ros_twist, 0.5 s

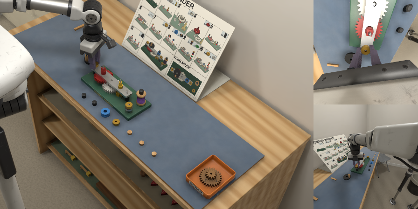R 648 98 76, 0 0 -100, -94 -34 0, 23. Base. Camera -184 -929 1235, 53 45 -72, 69 -72 5

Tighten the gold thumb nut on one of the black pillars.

twist: {linear: {x: -0.001, y: 0.000, z: 0.000}, angular: {x: 0.00, y: 0.00, z: -1.29}}
gripper: {position: 0.000}
cmd_vel: {linear: {x: 0.000, y: 0.000}, angular: {z: 0.000}}
